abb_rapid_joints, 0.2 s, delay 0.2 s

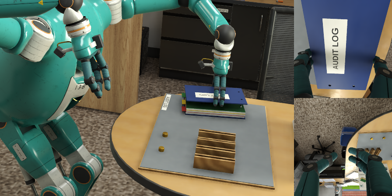R joints 90 128 -43 121 118 -75 -77, 415 -394 1033, 36 8 -93, -25 97 -1, 27, tips 0 -23 146, 12 21 147, -12 21 147. L joints 114 74 -91 96 -81 75 158, 546 268 803, -1 -1 -100, -39 92 0, 126, tips 0 80 143, 12 -79 143, -12 -79 143. Torso joints 365. Base. Camera 971 -1397 1521, -36 84 -40, 91 42 6
T_ROB_R: MoveAbsJ [90.0,128.0,-42.7,121.4,118.1,-75.5,-76.9], vmax, fine, tool0;
T_ROB_R: g_MoveTo 26.6;
T_ROB_R: Set_thumb [0.0,-22.5,145.5];
T_ROB_R: Set_index [11.5,21.0,146.9];
T_ROB_R: Set_middle [-11.5,21.2,147.0];
T_ROB_L: MoveAbsJ [113.5,74.4,-91.4,96.3,-81.2,74.8,158.1], vmax, fine, tool0;
T_ROB_L: g_MoveTo 126.1;
T_ROB_L: Set_thumb [0.0,79.7,142.6];
T_ROB_L: Set_index [11.5,-79.0,143.5];
T_ROB_L: Set_middle [-11.5,-78.5,143.4];
Set_torso [365.1];
Set_base [0.0,0.0,0.0];

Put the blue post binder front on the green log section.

T_ROB_R: Set_thumb [0.0,-22.6,145.6];
T_ROB_R: Set_index [11.5,20.9,146.9];
T_ROB_R: Set_middle [-11.5,21.1,147.0];
T_ROB_L: MoveAbsJ [112.0,73.9,-91.4,95.8,-81.6,73.1,156.7], vmax, fine, tool0;
T_ROB_L: Set_thumb [0.0,41.7,150.8];
T_ROB_L: Set_index [11.5,-47.3,151.8];
T_ROB_L: Set_middle [-11.5,-48.0,151.1];
Set_base [-0.2,0.1,0.0];
